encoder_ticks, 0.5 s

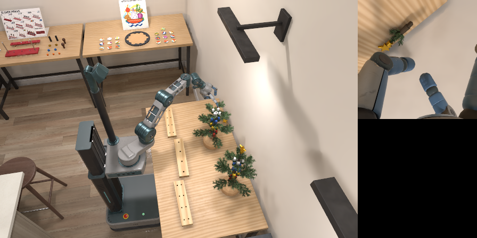R joints -35 -7 41 55 30 49 1, 734 403 219, 59 8 -80, 79 18 59, 18, tips 0 -19 157, 124 0 138, 0 19 157, -124 0 138. Torso joints 594. Base. Camera 315 -982 1665, 7 63 -77, 99 -12 -1
1655,1972,2511,2671,2385,2604,2055,18,0,-19,157,124,0,138,0,19,157,-124,0,138,594,0,0,2048

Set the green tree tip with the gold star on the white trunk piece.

1692,2004,2651,2598,2348,2577,2089,18,0,-19,158,124,0,138,0,19,158,-124,0,138,594,0,0,2048
